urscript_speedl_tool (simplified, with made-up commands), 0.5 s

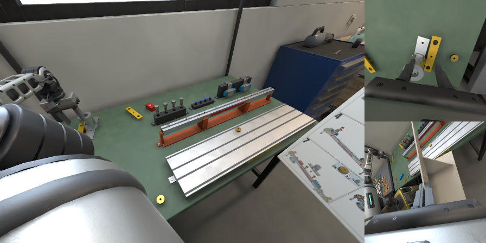R 489 127 102, -57 71 42, 82 49 28, 3. L -482 415 470, 6 100 6, -96 7 -28, 50. Base. Head 43 43. Camera 508, 0 67 74, 100 1 0

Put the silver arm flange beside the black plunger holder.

right: speedl(in_tool([0.000, 0.000, 0.000, 0.00, 0.00, 0.00]), a=5)
right: rq_move(255)
left: speedl(in_tool([-0.011, -0.027, -0.062, 0.12, -0.05, 0.03]), a=5)
left: rq_move(141)
set_base([0.000, 0.001, 0.001])
set_head([0.00, 0.00])
